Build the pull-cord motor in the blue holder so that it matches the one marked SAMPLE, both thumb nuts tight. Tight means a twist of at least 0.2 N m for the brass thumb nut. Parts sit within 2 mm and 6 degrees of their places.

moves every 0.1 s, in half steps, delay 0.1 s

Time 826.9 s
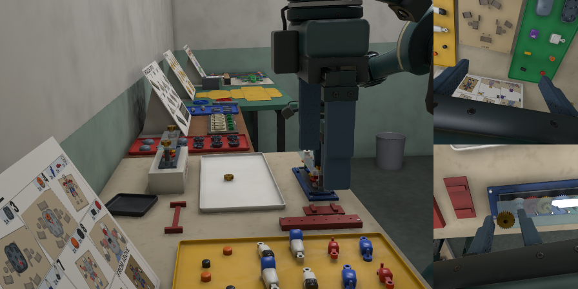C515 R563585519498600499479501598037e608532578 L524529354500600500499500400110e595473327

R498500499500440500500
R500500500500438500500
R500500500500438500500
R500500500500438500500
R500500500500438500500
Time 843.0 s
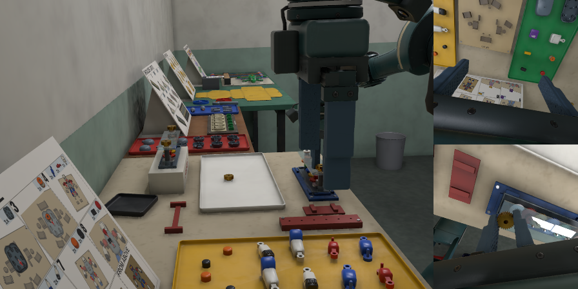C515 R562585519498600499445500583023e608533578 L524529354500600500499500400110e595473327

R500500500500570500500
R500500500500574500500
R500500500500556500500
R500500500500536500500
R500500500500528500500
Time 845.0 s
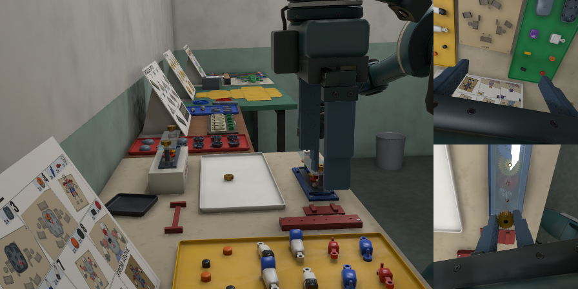C515 R563585518498600501596501527024e609538576 L524529354500600500499500400110e595473327

R500502500500528500500
R501502498500528500500
R500500500500526500500
R500500500500526500500
R500500500500526500500
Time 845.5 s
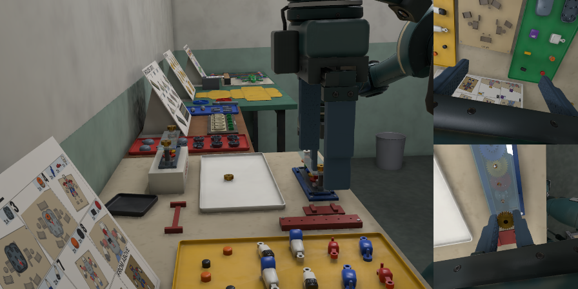C515 R563585517499600502600501502023e609539576 L524529354500600500499500400110e595473327

R500500500500524500500
hold
R501500503500506500500
hold
hold
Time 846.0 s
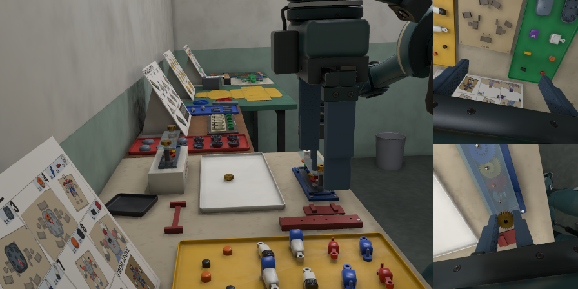C515 R563585517499600501599501489023e609540576 L524529354500600500499500400110e595473327

R500500500500500500515
R500500500500500500514
hold
hold
hold
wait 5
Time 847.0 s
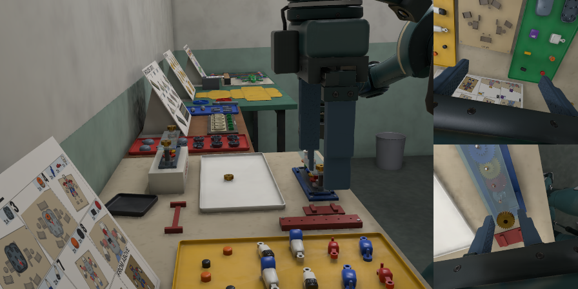C515 R563585517499600501599501489037e609540576 L524529354500600500499500400110e595473327

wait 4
R500500500500492500500
R500500500500468500500
R500500500500448500500
R500500500500440500500
R500500500500438500500
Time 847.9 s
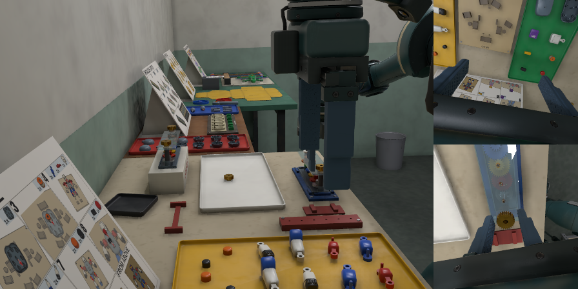C515 R563585517499600501599501516037e609539576 L524529354500600500499500400110e595473327

R500500500500438500500
R500500500500438500500
R500500500502438501500
R500500500502438501500
R501500498500440500500
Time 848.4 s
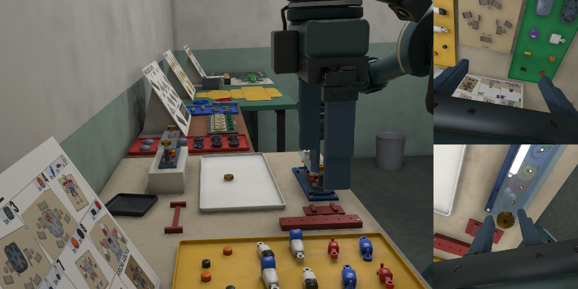C515 R563585518498600501574501568037e609537577 L524529354500600500499500400110e595473327

R501500498500440500500
R500500500500438500500
R500500500500438500500
R500500500500438500500
R500500500500438500500
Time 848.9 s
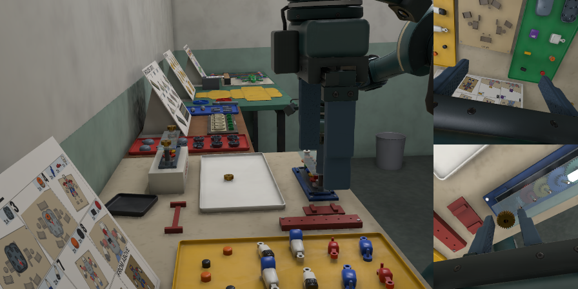C515 R563585518498600500525501597037e608535577 L524529354500600500499500400110e595473327

R498500499500438500500
R498500499500438500500
R500500500500438500500
R500500500502440501500
R500500500502440501500
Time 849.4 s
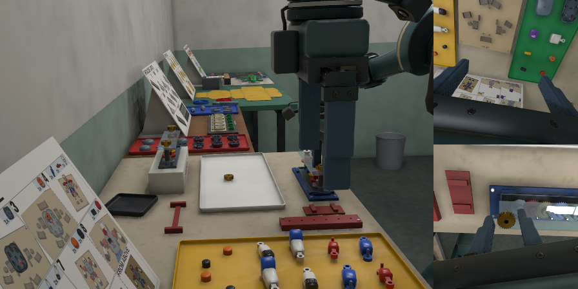C515 R563585519498600499467500594037e608533578 L524529354500600500499500400110e595473327

R500500500500438500500
R500500500500438500500
R497500501500438500500
R497498501500438500500
R500500500500438500500
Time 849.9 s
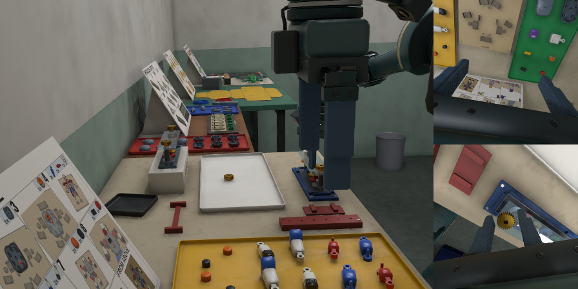C515 R562585519499600499421500561037e608532578 L524529354500600500499500400110e595473327

R503500499501438498500
R502500501501438498500
R500500500500446500500
R500500500500470500500
hold
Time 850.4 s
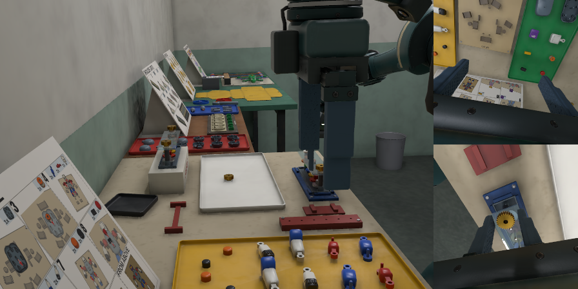C515 R562585519500600499401500512037e608531578 L524529354500600500499500400110e595473327

hold
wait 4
R500500500500500500492
hold
hold
R500500500500500500492
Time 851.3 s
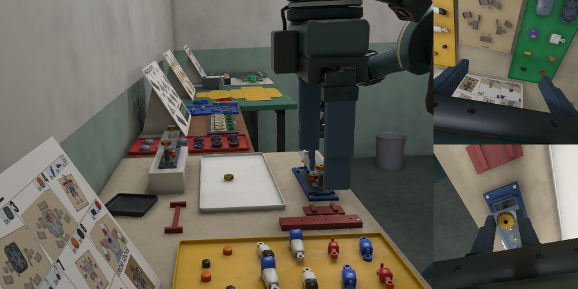C515 R562585519500600499401500511029e608532578 L524529354500600500499500400110e595473327

hold
R500500500499500502492
hold
R500500500500500500500
hold
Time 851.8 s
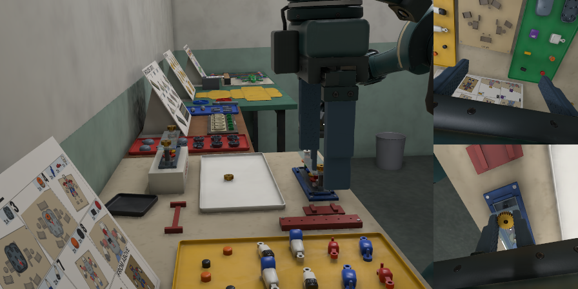C515 R562584519499600498401500511023e608531578 L524529354500600500499500400110e595473327

hold
hold
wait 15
R500500500500510500500
R500500500500536500500
R500500500500562500500
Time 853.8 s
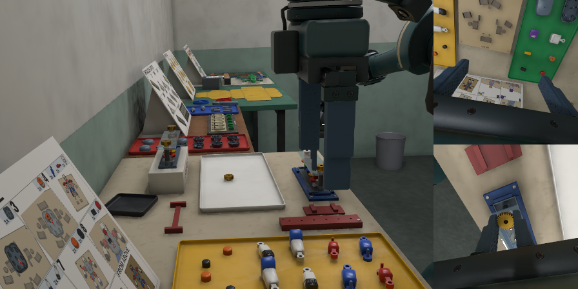C515 R562585519500600499401500517023e608531578 L524529354500600500499500400110e595473327

R500500500500568500500
R500500500500550500500
R500500500500532500500
R500500500500526500500
R502500501500526500500
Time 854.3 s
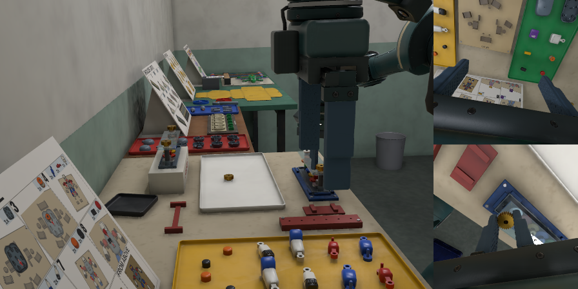C515 R562585519499600499419500558023e608532578 L524529354500600500499500400110e595473327

R502500501500526500500
R500500500500526500500
R500500500500526500500
R500500500500526500500
R500500500500522500500
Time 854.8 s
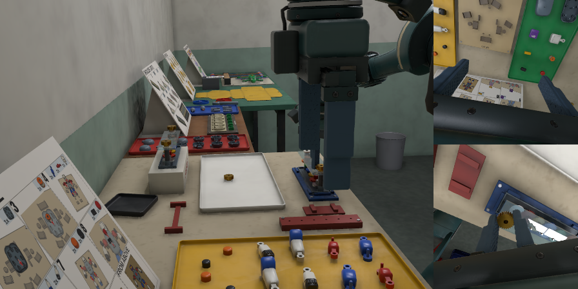C515 R562585519499600499435500576023e608533578 L524529354500600500499500400110e595473327

R500500500500512500500
hold
hold
R500500500500500500514
hold
hold
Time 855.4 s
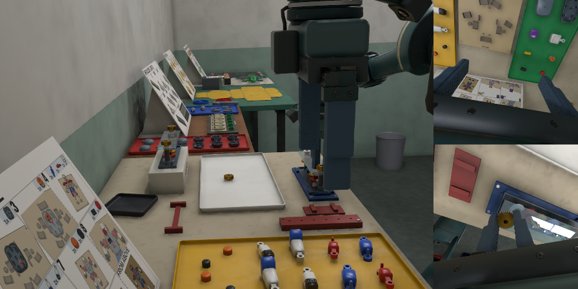C515 R562585519499600499441500581023e608533578 L524529354500600500499500400110e595473327

hold
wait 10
R500500500500500500463
hold
hold
hold
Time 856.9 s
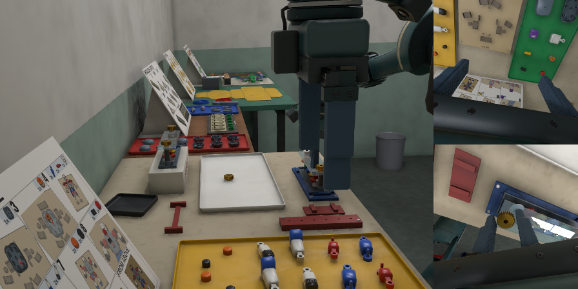C515 R562585519499600499441500581027e608533578 L524529354500600500499500400110e595473327

hold
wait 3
R500500500500504500500
R500500500500506500500
R500500500500508500500
R500500500500510500500
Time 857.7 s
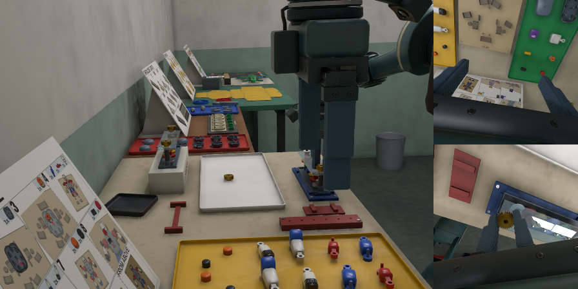C515 R562585519499600499443500582023e608533578 L524529354500600500499500400110e595473327

R500500500500510500500
R498500499500508500500
R498500499500508500500
R500500500500508500500
R500500500500506500500
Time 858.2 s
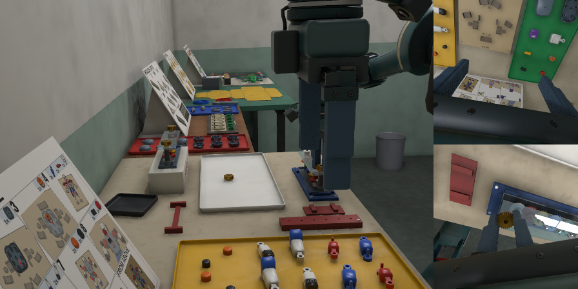C515 R562585519499600499449500586023e608533578 L524529354500600500499500400110e595473327

R500500500500504500500
R500500500500504500500
R500500500500504500500
R500502500500504500500
R500502500500504500500
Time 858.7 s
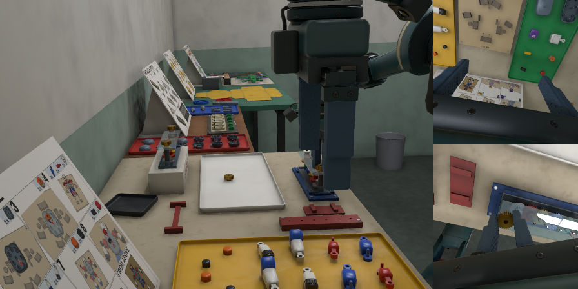C515 R562585519499600499452500588023e608533578 L524529354500600500499500400110e595473327

R500502500500504500500
R500502500500504500500
R500502500500504500500
R500502500500504500500
R500502500500504500500
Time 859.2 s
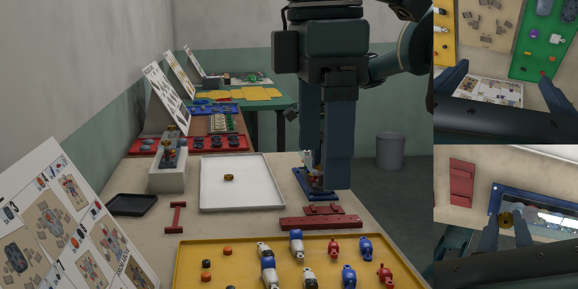C515 R562585519499600499454500589023e608533578 L524529354500600500499500400110e595473327

R500502500500504500500
R500502500500504500500
R502502501500504500500
R502502501500504500500
R502502501500506500500
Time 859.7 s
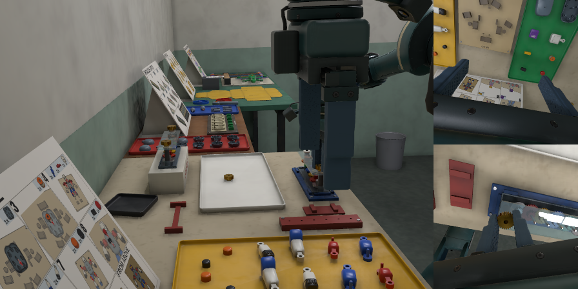C515 R562585519499600499456500590023e608533578 L524529354500600500499500400110e595473327

hold
R502502501500504500500
R502502501500504500500
R500500500500504500500
R500500500500504500500
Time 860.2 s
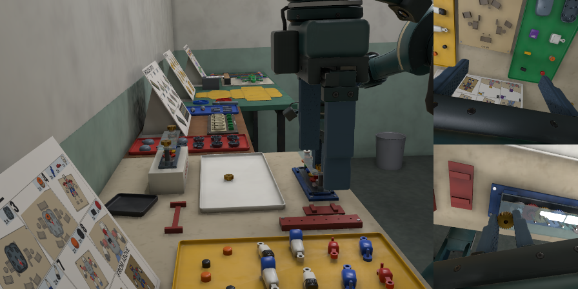C515 R563585519498600499459500591023e608533578 L524529354500600500499500400110e595473327

R500500500500506500500
R500500500500500500500
hold
hold
hold
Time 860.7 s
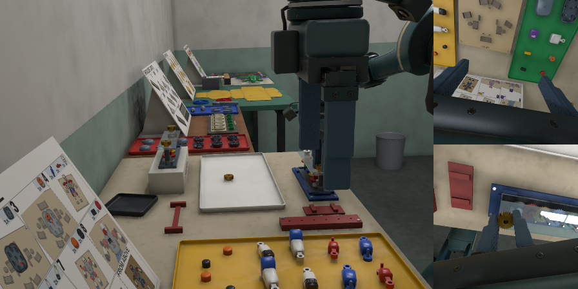C515 R563585519498600499460500591023e608533578 L524529354500600500499500400110e595473327

hold
R500500500500498500515
R500500500500498500514
hold
hold
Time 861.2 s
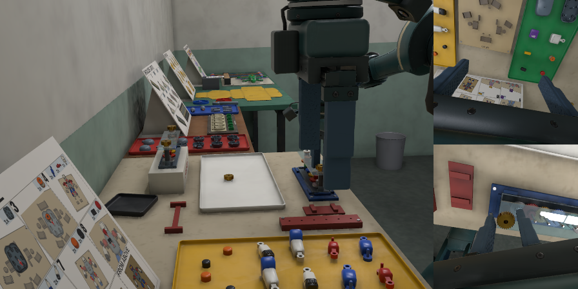C515 R563585519498600499459500591037e608533578 L524529354500600500499500400110e595473327

hold
hold
R500490500
R500480500
R499466502
R496454505
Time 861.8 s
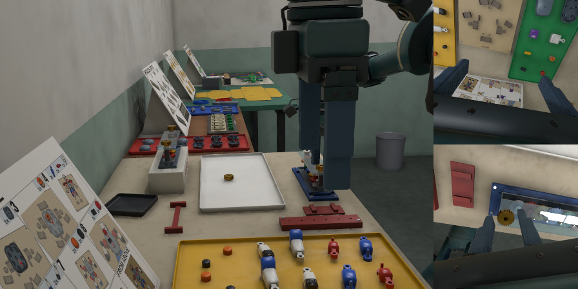C515 R563582519498600499459500591037e608533578 L524529354500600500499500400110e595473327

R481454514500490500500
R465464523500478500500
R452480528500470500500
R446490533501466498500
R444498534501464498500
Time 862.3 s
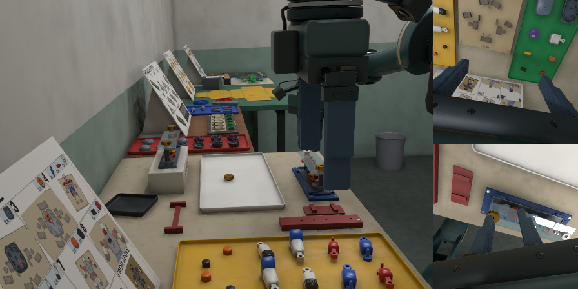C515 R554572524499600499444500583037e605531578 L524529354500600500499500400110e595473327

R446500534500464500500
R446502534502464501500
R444500534502464501500
R444502534500464500500
R446502534500464500500
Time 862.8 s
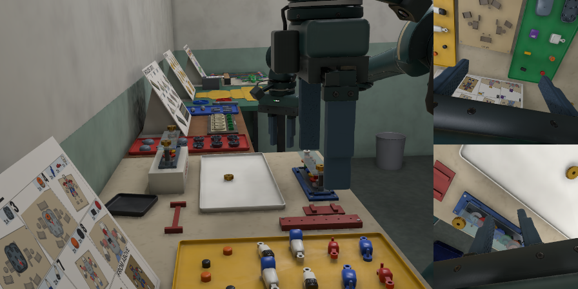C515 R538572533500600499419501559037e599535575 L524529354500600500499500400110e595473327

R447500535502464501500
R446500534502464501500
R446502534499464502500
R446508534500464500500
R444512534502464501500
